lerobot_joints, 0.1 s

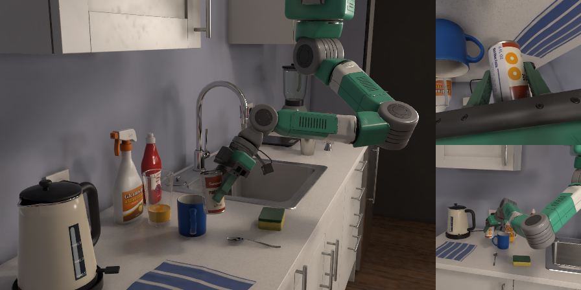R joints -58 63 101 123 -38 -62 -29, 488 -136 144, 54 -37 -76, 64 76 9, 53. Torso joints 380. Camera 1454 313 515, -89 -40 -23, -41 91 0
{"j1.pos": -58.1, "j2.pos": 63.1, "j3.pos": 101.2, "j4.pos": 123.1, "j5.pos": -38.1, "j6.pos": -61.7, "j7.pos": -28.9, "grip.pos": 48, "t1.pos": 379.7}

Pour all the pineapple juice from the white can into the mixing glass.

{"j1.pos": -52.7, "j2.pos": 67.3, "j3.pos": 99.2, "j4.pos": 123.7, "j5.pos": -42.8, "j6.pos": -63.2, "j7.pos": -24.2, "grip.pos": 42, "t1.pos": 379.8}
